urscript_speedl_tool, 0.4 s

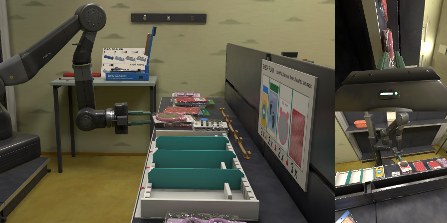R -74 321 1342, 99 0 12, 0 -100 0, 22. Base. Camera 342, 0 22 98, 100 0 0

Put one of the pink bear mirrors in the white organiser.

speedl(in_tool([0.000, 0.000, 0.020, 0.00, 0.00, 0.00]), a=5)
rq_move(204)
set_base([0.000, 0.000, 0.000])
